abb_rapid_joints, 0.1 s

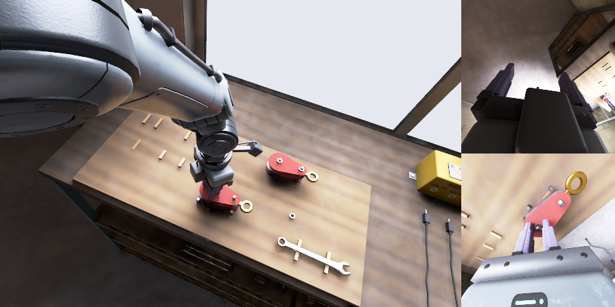R joints 9 123 -61 108 -35 18 -18, 204 -649 76, 0 1 -100, -91 -41 -1, 21. L joints 129 -3 -115 66 -84 46 153, 527 -7 349, 0 0 -100, 0 -100 0, 94. Torso joints 547. Camera -86 -631 632, 57 -10 -82, -5 -99 9
T_ROB_R: MoveAbsJ [9.4,122.9,-61.0,108.4,-34.5,18.3,-17.9], vmax, fine, tool0;
T_ROB_R: g_MoveTo 21.5;
T_ROB_L: MoveAbsJ [129.0,-3.3,-115.1,66.2,-83.6,46.1,153.2], vmax, fine, tool0;
T_ROB_L: g_MoveTo 94.0;
Set_torso [547.4];

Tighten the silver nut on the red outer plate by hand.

T_ROB_R: MoveAbsJ [9.4,122.9,-61.0,108.4,-34.5,18.3,-17.8], vmax, fine, tool0;
T_ROB_R: g_MoveTo 18.4;
